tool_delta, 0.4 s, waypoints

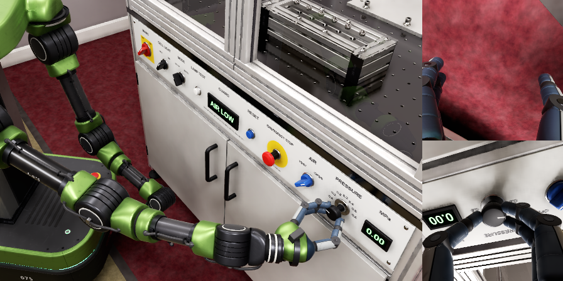R 266 754 594, 80 -4 60, -59 -15 79, 25, tips 0 -22 145, 12 20 146, -12 21 147. L -217 1390 992, 10 99 -7, -94 11 33, 126, tips 0 75 145, 12 -74 147, -12 -74 147. Camera 1492, 0 67 75, 100 0 0

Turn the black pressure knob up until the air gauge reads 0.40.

R502501502503479571485t500517494i500488496m500485495 L500500500
